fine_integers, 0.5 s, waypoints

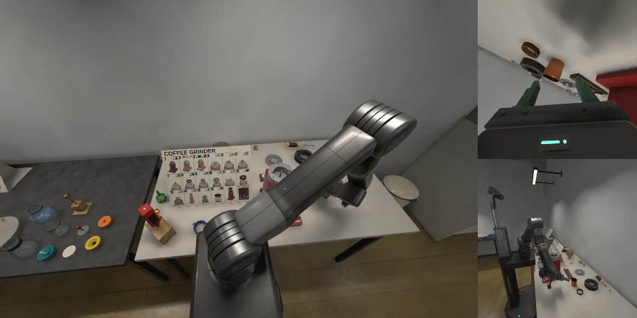R 404 -452 93, 77 12 -62, -46 78 -43, 72. Base. Camera -90 -10 816, 69 -6 -72, -8 -100 0
40404,-45154,9315,-8026,21066,-2314,7233,0,0,0

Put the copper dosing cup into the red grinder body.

43792,-44545,7382,-1543,21125,-429,7233,-10,-11,-2
